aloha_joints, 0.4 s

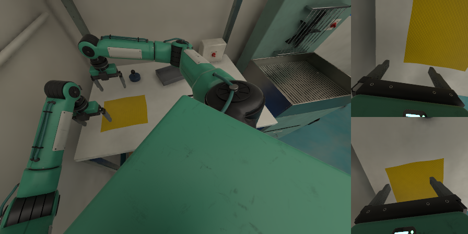R joints 73 43 -69 89 80 -98 85, 648 -268 125, -2 5 -100, -68 -74 -2, 110. L joints 55 -3 -54 81 45 -114 18, 582 -84 76, 0 1 -100, -69 -72 0, 110. Torso joints 657. Camera 95 -59 584, 30 -44 -85, -83 -56 0
[0.967, -0.050, -0.949, 1.410, 0.789, -1.991, 0.321, 1.00, 1.273, 0.749, -1.202, 1.549, 1.393, -1.708, 1.490, 1.00, 0.657]

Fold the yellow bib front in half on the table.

[0.967, -0.050, -0.949, 1.409, 0.789, -1.990, 0.321, 1.00, 1.311, 0.691, -1.231, 1.518, 1.365, -1.731, 1.531, 1.00, 0.658]
